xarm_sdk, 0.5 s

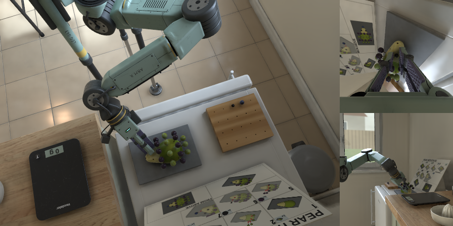R 668 -141 909, 67 12 -73, -74 2 -67, 14. Base. Camera 861 -132 1699, -30 14 -94, 59 81 -6
arm.set_servo_cartesian([667.9, -141.2, 908.6, -137.3, 5.9, -86.3])
arm.set_gripper_position(102)
base.move(0.0, 0.0, 0.0)

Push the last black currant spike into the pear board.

arm.set_servo_cartesian([664.0, -142.0, 913.2, -137.4, 6.0, -86.3])
arm.set_gripper_position(101)
base.move(0.0, -0.1, 0.0)
